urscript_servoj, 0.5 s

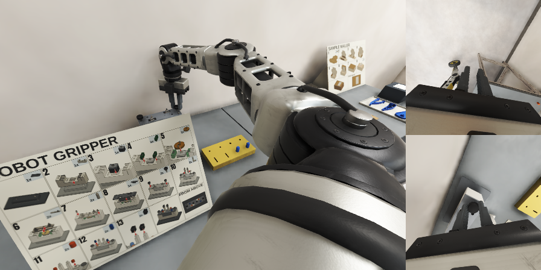R joints 91 51 -101 43 -82 84 -112, 532 -502 135, -1 0 -100, -97 -24 1, 24. L joints 102 84 -90 92 -89 102 -106, 379 500 232, -1 0 -100, 92 -40 -1, 18. Torso joints 471. Base. Head -55 41. Camera 88 -69 502, 43 -61 -66, -82 -57 0
servoj([1.5883, 0.8912, -1.7688, 0.7555, -1.4277, 1.4587, -1.9570]) # right
rq_move(200) # right
servoj([1.7717, 1.4742, -1.5757, 1.6007, -1.5447, 1.7720, -1.8509]) # left
rq_move(214) # left
set_torso([0.471])
set_base([0.000, 0.000, 0.0000])
set_head([-0.9589, 0.7213])

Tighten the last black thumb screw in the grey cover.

servoj([1.5870, 0.8940, -1.7662, 0.7617, -1.4314, 1.4564, -0.9196]) # right
rq_move(254) # right
set_base([0.000, 0.000, -0.0005])
